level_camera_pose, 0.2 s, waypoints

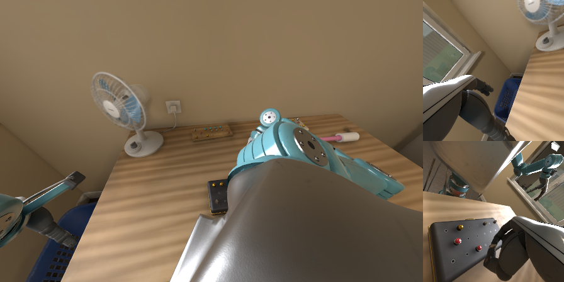R 128 464 336, -4 100 -3, -78 -5 -63, 1, tips 18 35 106, 19 57 108, 6 44 63. L -335 337 99, 0 100 0, 93 0 -38, 96, tips 15 12 123, 21 -106 124, 4 -106 125. Base. Head -68 42. Camera 562, 0 67 75, 100 0 0
R532616334496600497422495437001t500500500i500500500m500500500 L416584275500600500593500462096t500500500i500500500m500500500 B500500500 E500500

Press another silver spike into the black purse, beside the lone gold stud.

R534621318497600495446494416000t501505498i501494497 E501500
